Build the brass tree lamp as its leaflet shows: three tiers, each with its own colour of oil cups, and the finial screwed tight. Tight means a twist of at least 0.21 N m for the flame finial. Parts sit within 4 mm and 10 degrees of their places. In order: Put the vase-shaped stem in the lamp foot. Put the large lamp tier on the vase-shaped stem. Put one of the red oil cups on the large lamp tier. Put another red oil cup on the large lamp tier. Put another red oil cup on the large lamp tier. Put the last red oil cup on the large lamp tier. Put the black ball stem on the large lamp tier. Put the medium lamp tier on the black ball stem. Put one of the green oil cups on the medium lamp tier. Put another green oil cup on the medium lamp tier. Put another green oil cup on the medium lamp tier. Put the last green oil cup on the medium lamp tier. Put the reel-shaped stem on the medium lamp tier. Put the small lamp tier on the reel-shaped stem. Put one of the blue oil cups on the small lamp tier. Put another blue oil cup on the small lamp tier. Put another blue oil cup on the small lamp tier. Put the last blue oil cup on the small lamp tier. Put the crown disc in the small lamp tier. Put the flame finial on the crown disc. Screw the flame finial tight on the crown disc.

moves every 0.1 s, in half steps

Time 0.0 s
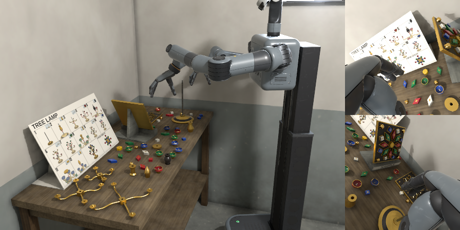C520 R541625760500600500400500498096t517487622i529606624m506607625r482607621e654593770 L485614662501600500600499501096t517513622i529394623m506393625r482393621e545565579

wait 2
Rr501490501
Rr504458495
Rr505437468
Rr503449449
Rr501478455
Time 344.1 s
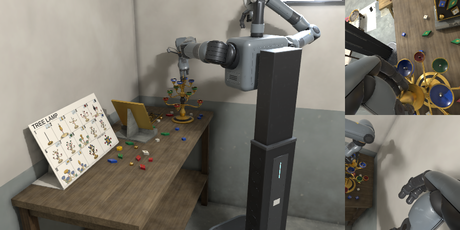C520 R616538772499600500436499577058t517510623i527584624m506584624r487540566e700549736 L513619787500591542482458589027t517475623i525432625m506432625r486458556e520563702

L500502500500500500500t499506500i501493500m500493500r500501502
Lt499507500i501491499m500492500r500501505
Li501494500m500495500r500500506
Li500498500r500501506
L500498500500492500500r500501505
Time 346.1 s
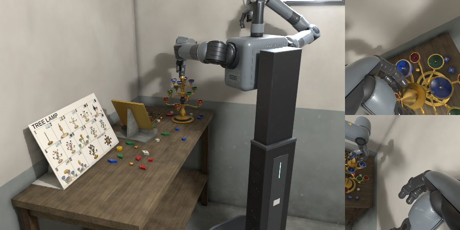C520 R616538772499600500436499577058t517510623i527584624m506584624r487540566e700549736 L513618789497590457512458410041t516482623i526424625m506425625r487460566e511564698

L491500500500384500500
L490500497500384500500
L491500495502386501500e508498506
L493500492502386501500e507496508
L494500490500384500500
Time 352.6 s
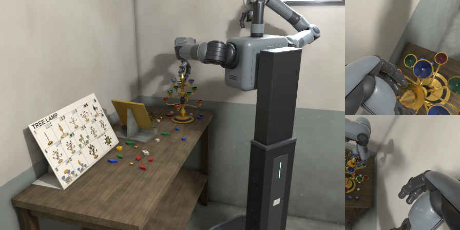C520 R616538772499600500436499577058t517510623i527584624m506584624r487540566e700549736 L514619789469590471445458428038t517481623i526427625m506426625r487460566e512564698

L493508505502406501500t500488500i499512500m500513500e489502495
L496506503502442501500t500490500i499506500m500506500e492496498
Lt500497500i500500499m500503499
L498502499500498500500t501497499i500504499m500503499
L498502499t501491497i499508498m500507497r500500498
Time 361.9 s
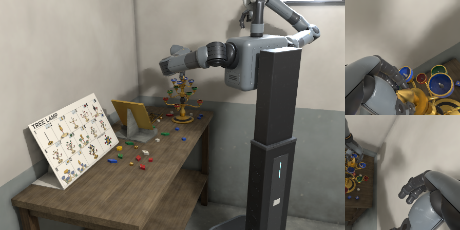C520 R616538772499600500436499577058t517510623i527584624m506584624r487540566e700549736 L513621788500600500480500402020t521473623i525433625m506440624r487459558e493580676

L504500497500536500500
L504500497498536499500r500499499
L504500497498534499500
L504500497500522500500
Lt497464484r500499500
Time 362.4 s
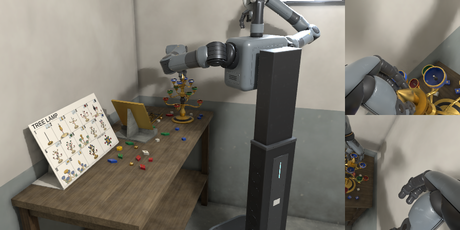C520 R616538772499600500436499577058t517510623i527584624m506584624r487540566e700549736 L513621789500600501454501411020t521473623i525433625m506440624r486458557e494578678

hold
hold
L501498498500500500500
hold
hold
Lt496465484m500517491
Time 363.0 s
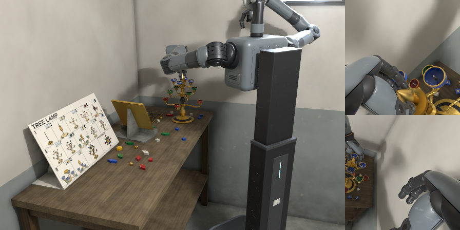C520 R616538772499600500436499577058t517510623i527584624m506584624r487540566e700549736 L513621789500600501455501411020t521473623i525433625m506440624r486457557e494578678

L501500498500500500500
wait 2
Lt495465484i498523491
Lt497474491i499516495m500512495
L502498496498506499500t498492498i500505499m500504499
L504498497t500501500i500499500m500499500
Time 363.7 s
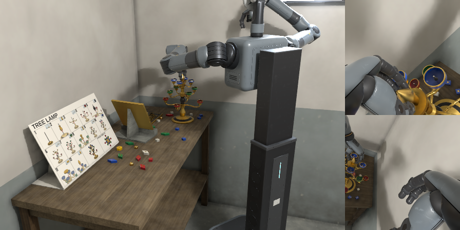C520 R616538772499600500436499577058t517510623i527584624m506584624r487540566e700549736 L513621789500600501455501411021t520473623i525432625m506439624r486457557e494578678

Li500499500m500499500
L505498496499504502500t500501500i500499500m500498500
Lt500502500i500498500m500498500
Lt499506500i501495500m500491500r500501502
Lt498508500i501491499m500486499r500502506
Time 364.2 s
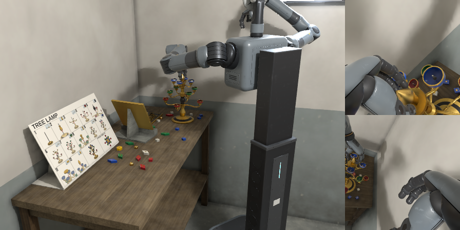C520 R616538772499600500436499577058t517510623i527584624m506584624r487540566e700549736 L513621788500600500453500412030t520477623i526429625m506434625r486457557e494578678

Lt498506500i501494499m500486499r500503507
Lt498502500i500498500m500494500r500501506
Lm500500501r500500504
Lr500500503
Li500501500
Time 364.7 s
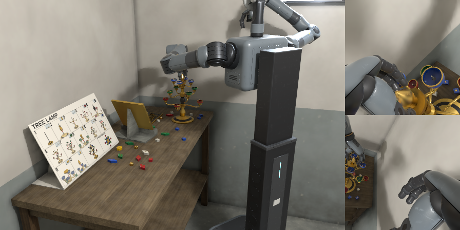C520 R616538772499600500436499577058t517510623i527584624m506584624r487540566e700549736 L513621788500600500453500412043t517482623i526423625m506423625r487459566e494578678

L500500500
hold
L500494500
L500478500
L499458497
L496440487
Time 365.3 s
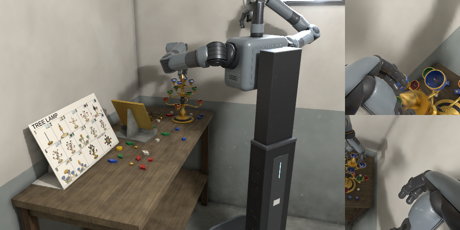C520 R616538772499600500436499577058t517510623i527584624m506584624r487540566e700549736 L513616788500600500453500412042t517482623i526424625m506424625r487460567e493576679

L489434469
L475450440
L461474415
L455486403
L458490402e460488407
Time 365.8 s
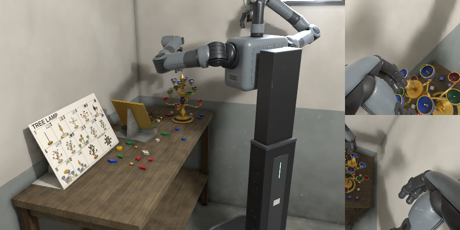C520 R616538772499600500436499577058t517510623i527584624m506584624r487540566e700549736 L506605771500600501453500412042t517482623i526424625m506424625r487460567e484574663

L464492412e470488415
L470494426e479490426
L478496446
L485496463
L491500482
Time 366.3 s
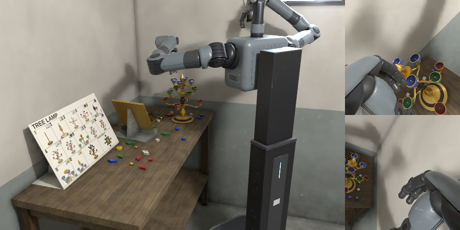C520 R616538772499600500436499577058t517510623i527584624m506584624r487540566e700549736 L498603753500600501453501412042t517482623i526424625m506424625r487460567e478571645

hold
hold
hold
hold
hold
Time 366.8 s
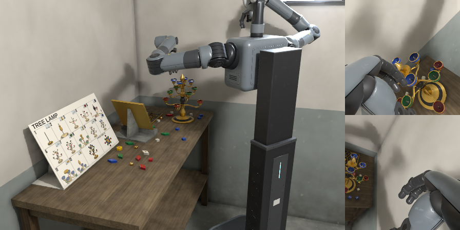C520 R616538772499600500436499577058t517510623i527584624m506584624r487540566e700549736 L498604753500600500453500412042t517482623i526424625m506424625r487460567e478571644

hold
hold
hold
hold
hold
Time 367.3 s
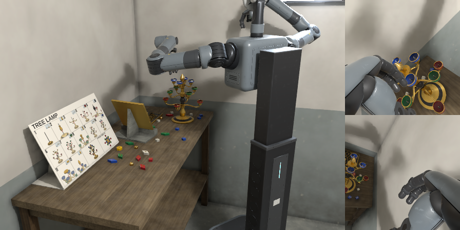C520 R616538772499600500436499577058t517510623i527584624m506584624r487540566e700549736 L498604753500600500453500412042t517482623i526424625m506424625r487460567e478571644

hold
